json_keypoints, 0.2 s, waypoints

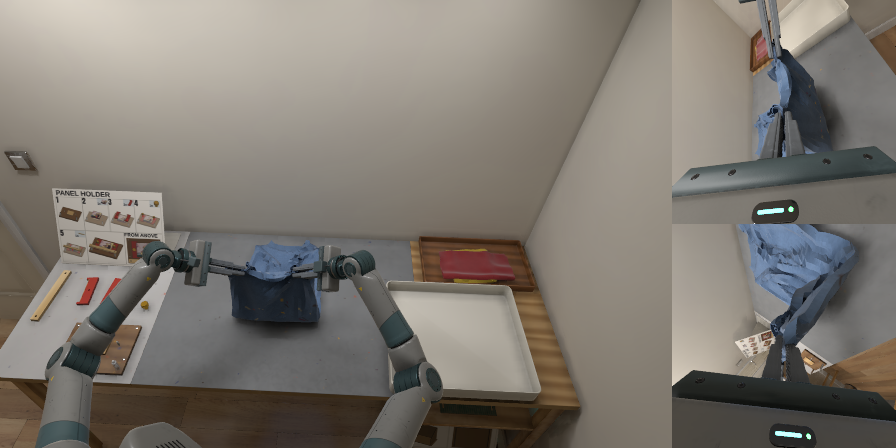R 773 -94 285, 36 71 -61, -87 1 -50, 8. L 771 89 283, 35 -71 -61, -87 1 -50, 6. Base. Camera -84 -234 1349, 71 2 -70, 4 -100 2
{"right": {"points": [729.5, -178.6, 357.9, 784.6, -94.0, 291.6, 760.6, -93.8, 277.7]}, "left": {"points": [729.2, 173.6, 356.2, 759.9, 88.8, 276.0, 782.4, 88.6, 289.0]}, "base": [0.0, 0.0, 0.000]}

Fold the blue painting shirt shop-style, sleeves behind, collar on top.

{"right": {"points": [736.7, -179.4, 363.4, 791.2, -94.8, 296.5, 766.6, -94.5, 282.7]}, "left": {"points": [737.7, 172.7, 361.4, 769.3, 87.4, 282.5, 787.1, 87.3, 292.3]}, "base": [-0.1, -0.1, 0.000]}
